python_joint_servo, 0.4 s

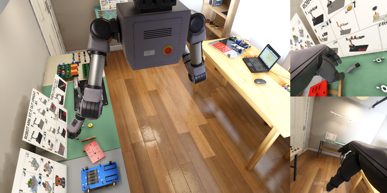R joints -8 14 136 10 -64 29, 473 -277 1246, 43 27 -86, 90 -22 38, 96, tips 15 -12 123, 26 105 124, 5 106 125, -16 106 122, -40 102 103. L joints -45 18 92 -15 -72 139, 26 488 884, 0 0 -100, 50 -86 0, 30, tips 15 -25 124, 22 -69 125, 5 -69 125, -11 -40 66, -27 -38 60. Torso joints 795. Base. Camera -835 262 1947, 70 -19 -69, -27 -96 0
right.servo_j([-0.139, 0.247, 2.372, 0.177, -1.118, 0.505])
right.gripper.move(0.096)
right.move_thumb(0.015, -0.012, 0.123)
right.move_index(0.026, 0.105, 0.124)
right.move_middle(0.005, 0.106, 0.125)
right.move_ring(-0.016, 0.106, 0.122)
right.move_little(-0.040, 0.102, 0.103)
left.servo_j([-0.777, 0.322, 1.609, -0.261, -1.254, 2.418])
left.gripper.move(0.030)
left.move_thumb(0.015, -0.025, 0.124)
left.move_index(0.022, -0.069, 0.125)
left.move_middle(0.005, -0.069, 0.125)
left.move_ring(-0.011, -0.040, 0.066)
left.move_little(-0.027, -0.038, 0.060)
torso.move(0.795)
base.move(0.000, 0.000, 0.000)

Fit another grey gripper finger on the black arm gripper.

left.servo_j([-0.674, 0.286, 1.426, -0.293, -1.168, 2.418])
left.gripper.move(0.029)
left.move_thumb(0.015, -0.024, 0.124)
left.move_index(0.023, -0.069, 0.125)
